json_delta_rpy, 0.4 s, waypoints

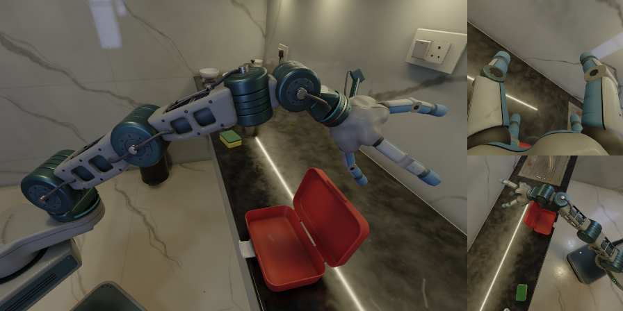R 576 -700 283, 50 -71 -50, -82 -58 0, 160, tips 0 -93 158, 93 0 158, 0 93 158, -93 0 158. Camera 70 -636 534, 70 44 -56, 53 -85 0

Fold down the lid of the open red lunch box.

{"arm": {"position": {"x": -14.0, "y": 14.8, "z": -38.2}, "thumb": {"thumb_x": 0.0, "thumb_y": 0.1, "thumb_z": 0.0}, "index": {"index_x": -0.1, "index_y": 0.0, "index_z": 0.0}, "middle": {"middle_x": 0.0, "middle_y": -0.2, "middle_z": 0.1}, "ring": {"ring_x": 0.1, "ring_y": 0.0, "ring_z": 0.0}}}
